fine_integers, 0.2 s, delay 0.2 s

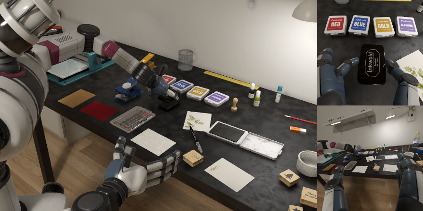R 561 -231 273, 50 86 -7, 86 -51 -10, 126, tips 0 -75 145, 23 74 147, 0 74 147, -23 74 147. L 698 419 63, 50 51 -71, 69 -73 -4, 62, tips 0 46 145, 23 -90 138, 0 -34 146, -23 -90 138. Camera 522 -868 795, 9 85 -52, 99 -10 0
56059,-23088,27277,-16725,-8505,-14683,12610,0,-7529,14510,2303,7362,14674,0,7362,14675,-2303,7362,14675,69804,41916,6336,-24608,-9567,-9997,6200,0,4567,14503,2303,-9018,13848,0,-3403,14649,-2303,-9025,13840

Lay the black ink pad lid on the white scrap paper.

56061,-23075,27292,-16726,-8510,-14685,12610,0,-7528,14510,2303,7360,14675,0,7360,14675,-2303,7360,14675,70313,40550,6435,-24906,-9072,-10142,4679,0,4166,14503,2303,-8804,14014,0,-2743,14539,-2303,-8667,14089
